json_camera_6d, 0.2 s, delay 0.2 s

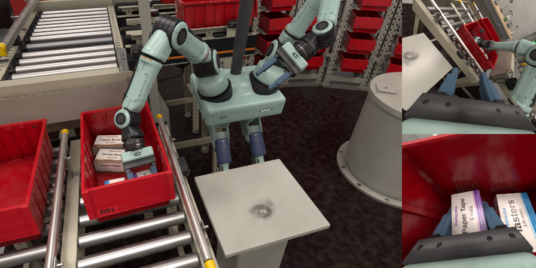R -163 167 869, 29 95 -14, -92 23 -31, 59. L 203 -171 909, -79 61 6, -60 -79 12, 50. Camera 787, 0 -80 -60
{"right": {"position": [-0.163, 0.167, 0.869], "rotation": [0.263, -0.220, -0.939, -0.921, 0.234, -0.313], "gripper": 0.059}, "left": {"position": [0.203, -0.171, 0.909], "rotation": [-0.123, -0.060, -0.991, -0.602, -0.789, 0.122], "gripper": 0.050}}

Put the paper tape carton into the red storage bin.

{"right": {"position": [-0.163, 0.169, 0.871], "rotation": [0.263, -0.219, -0.940, -0.921, 0.233, -0.312], "gripper": 0.049}, "left": {"position": [0.200, -0.171, 0.909], "rotation": [-0.113, -0.053, -0.992, -0.605, -0.788, 0.111], "gripper": 0.050}}
